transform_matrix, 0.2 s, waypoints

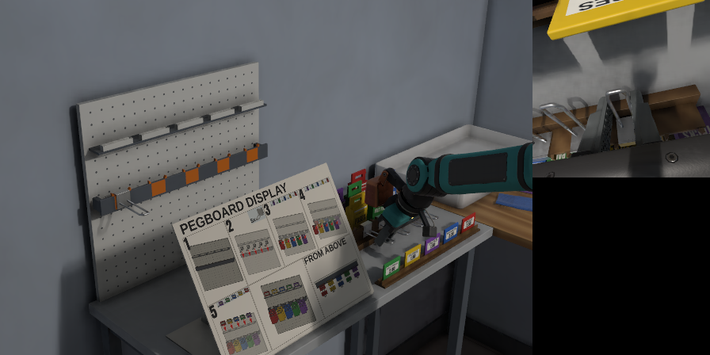R 671 -68 853, 48 8 -87, -16 99 0, 21. Camera -416 1041 1672, 75 -53 -40, -57 -82 0
matrix: -0.861 -0.160 0.482 0.671 -0.138 0.987 0.080 -0.068 -0.489 0.002 -0.872 0.853; gripper: 0.021

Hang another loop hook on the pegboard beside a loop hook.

matrix: -0.860 -0.160 0.484 0.670 -0.139 0.987 0.079 -0.067 -0.490 0.001 -0.871 0.858; gripper: 0.011
